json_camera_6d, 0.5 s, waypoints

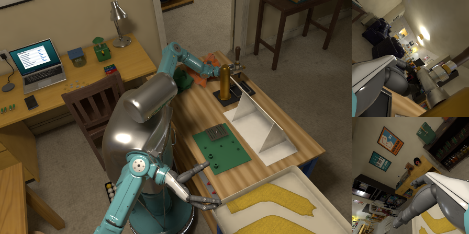R 105 195 817, 97 -22 5, 22 87 -44, 96, tips 15 -12 123, 21 106 124, 4 106 125. L 378 -264 1638, 54 45 -71, -82 47 -32, 11, tips 21 -25 125, 28 -58 125, 6 -45 63. Base. Camera 1223, -11 -67 -73
{"right": {"position": [0.105, 0.195, 0.817], "rotation": [-0.056, -0.435, -0.899, 0.220, 0.873, -0.436], "gripper": 0.096, "thumb": [0.015, -0.012, 0.123], "index": [0.021, 0.106, 0.124], "middle": [0.004, 0.106, 0.125]}, "left": {"position": [0.378, -0.264, 1.638], "rotation": [-0.191, -0.755, -0.628, -0.819, 0.475, -0.322], "gripper": 0.011, "thumb": [0.021, -0.025, 0.125], "index": [0.028, -0.058, 0.125], "middle": [0.006, -0.045, 0.063]}, "base": [0.000, 0.000, 0.000]}

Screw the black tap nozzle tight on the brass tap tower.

{"right": {"position": [0.105, 0.196, 0.817], "rotation": [-0.055, -0.434, -0.899, 0.219, 0.873, -0.435], "gripper": 0.096, "thumb": [0.015, -0.012, 0.123], "index": [0.021, 0.106, 0.124], "middle": [0.004, 0.106, 0.125]}, "left": {"position": [0.379, -0.269, 1.633], "rotation": [-0.130, -0.778, -0.614, -0.986, 0.167, -0.004], "gripper": 0.018, "thumb": [0.017, -0.022, 0.125], "index": [0.023, -0.066, 0.126], "middle": [0.006, -0.044, 0.069]}, "base": [0.000, 0.000, 0.000]}
